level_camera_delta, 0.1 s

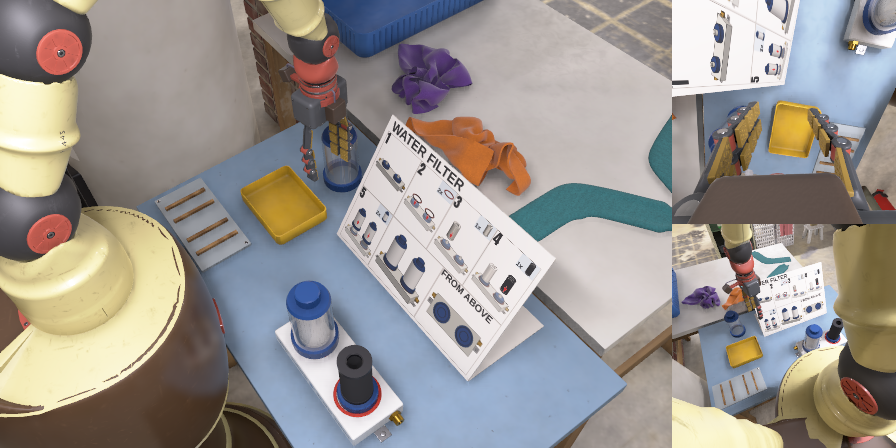R -76 905 857, 0 100 -1, -68 -1 -74, 66. Camera 1134, -5 79 61, 100 6 0

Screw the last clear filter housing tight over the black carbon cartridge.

R506504545501480500500
